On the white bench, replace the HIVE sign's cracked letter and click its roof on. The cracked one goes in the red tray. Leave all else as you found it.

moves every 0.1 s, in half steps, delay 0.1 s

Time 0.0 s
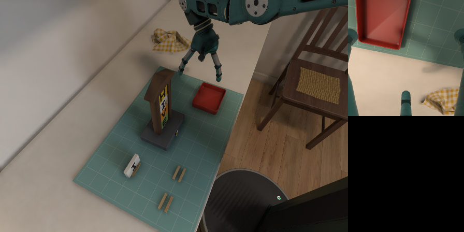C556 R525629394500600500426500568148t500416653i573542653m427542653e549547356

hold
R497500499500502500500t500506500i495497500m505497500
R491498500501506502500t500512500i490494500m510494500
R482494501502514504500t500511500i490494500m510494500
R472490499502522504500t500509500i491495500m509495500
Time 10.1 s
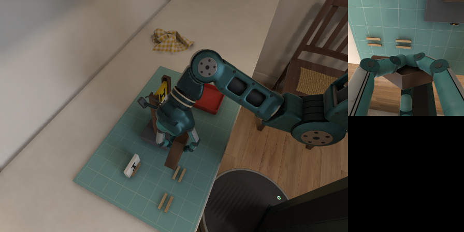C556 R499627309496599487581511557019t500493651i506503652m466520652e576586305

R508588482t499511494i481493488
R504570491496502502500t499511494i481493488
R501552497496502502500t499511494i481494488
R501532502t499510494i481494488
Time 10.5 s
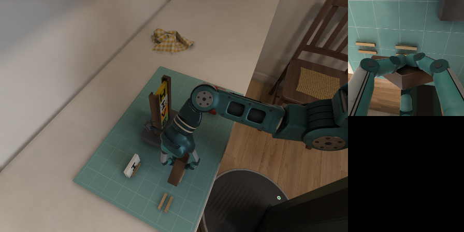C556 R501646305495599484582513556019t500493651i506503652m466520652e580587303

R501516502t499510494i481494488
R501508502t499510494i481494488
Rt499510494i481494488
Rt499510494i481494488
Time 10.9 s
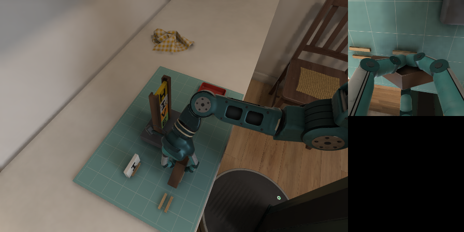C556 R501651305495598483582514555019t500493651i506503652m466520652e580587303

Rt499510495i481494489
Rt499510495i481495488
R503506501t499510495i481495488m522487491
R505514502501502497500t499510494i481495488
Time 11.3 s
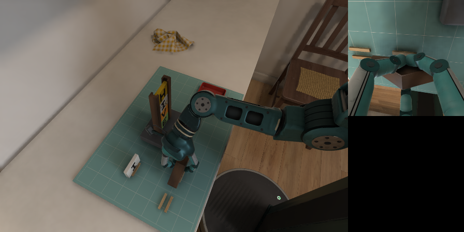C556 R501651305495598483582514555019t500493651i506503652m466520652e580587303

R504516500t499510495i481495489
R500514500t499510495i481495489
R500512500t499510495i481495489
R500510500t499507496i486496492m517490494
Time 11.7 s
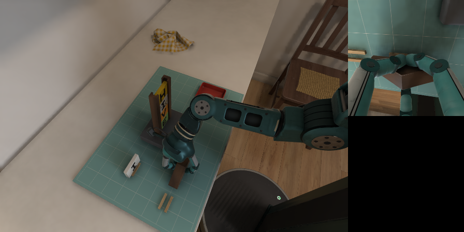C556 R501654305496599483583513555019t500493651i506503652m466520652e580587303

R500508500t500502499i495499498m506496499
R502506499t500499500i501500500m499500500
Rt500499500
Rt500498500i502501500m499501500
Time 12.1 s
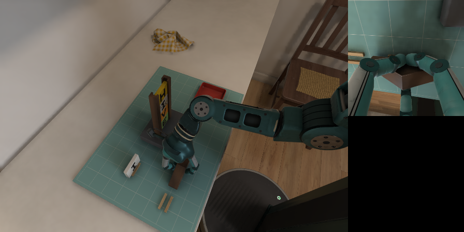C556 R501656305496599483583513555022t500492651i507504652m464521652e579587303

Rt500498500i502501500m499501500
Rt500492500i507504500m496502500
Rt500478501i519511500m490506500
Rt500476501i528516499m487508500
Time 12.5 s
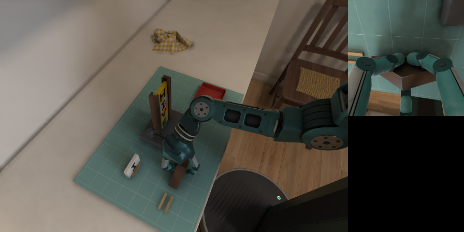C556 R502656305496599483583513555031t500486651i511506652m461522652e579587303

Rt500477501i523514500m485509500
Rt500481500i518510500m485509500
Rt500482500i514508501m484509500
Rt500482500i515508501m484509500
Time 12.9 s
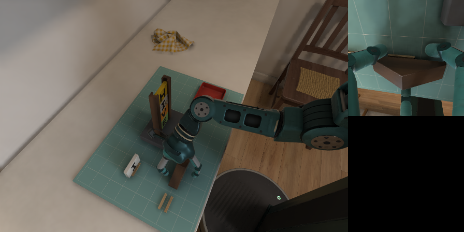C556 R502656305496599483583513555085t500456652i538522652m443533653e579587303

Rt500482500i516509500m486508500
Rt500482500i516509500
Rt500485500i514508500
R500492500
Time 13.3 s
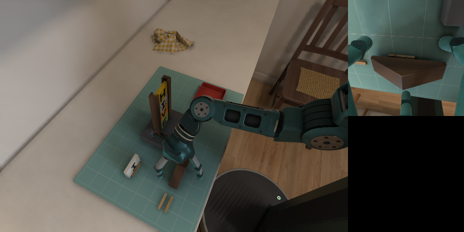C556 R502656305496599483583513555128t500433653i557533653m427542653e579587303

R500482500
R500466500
R500448500t500501500m501500500
R499432503t500509500i496498500m506497500
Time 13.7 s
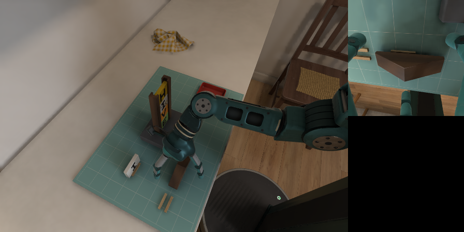C556 R501650305495599483583513555137t500427653i563536653m427542653e580587303

R501422506502500499500t500513500i491495500m510494500
R502414512506500499500t500508500m509495500
R502410520508500498500i491495499m509495499
R496408527510500497500i491495500m509495500
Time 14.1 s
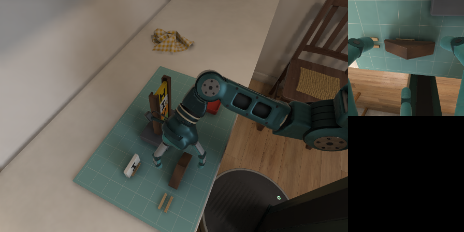C556 R502632307495599486583511555116t500438653i555532653m437536653e581587302

R493406533510500497500t500502500i490494500m509495500
R490408537510502497500t500505500i490494500m510494500
R491412541510502497500t500507500i490494500m510494500
R489414547508500498500t500507500i490494500m510494500
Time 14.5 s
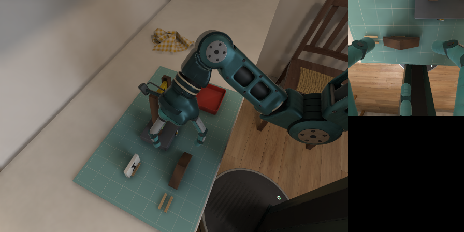C556 R501612315497600494583506555096t500441653i544525653m448530653e573586306

R485414551508500498500t500507500i490494500m510494500
R475428559507500496500t500507500i489494500m510494500
R466450571505498497500t500508500i495497500m510494500
R459474576504498498500t500512500i495497500m511494500
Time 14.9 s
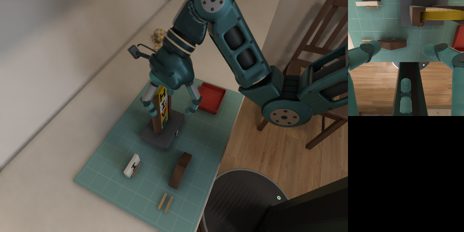C556 R496595327498600499583502555071t500450653i532518653m460523653e560581314

R459492576t500512500m510494500
R469504564501498497500t500512500m505497500
R482510551t500506500m504498500
R489512531500500500500t500503499i497498499m504498499
